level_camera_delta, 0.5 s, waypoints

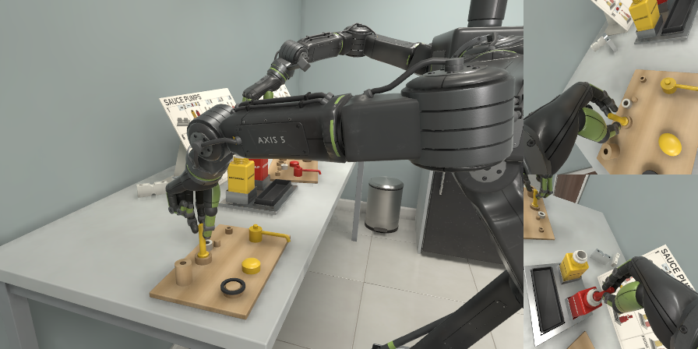R -14 175 1009, -6 100 -1, -92 -6 -39, 2, tips 15 38 124, 24 54 125, 6 57 125, -10 43 56, -22 42 51. L -107 293 591, 0 100 0, 54 0 -84, 17, tips 15 -30 124, 24 -63 125, 6 -61 125, -11 -40 66, -21 -39 60. Base. Camera 372, 0 31 95, 100 0 0

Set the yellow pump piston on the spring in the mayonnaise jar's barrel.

R501514500500500500498t501509497i499495498m500495498r500499500l500500500 L500500500500500500487t500495500i500509500m500508500r500500500l500499500 B500500500
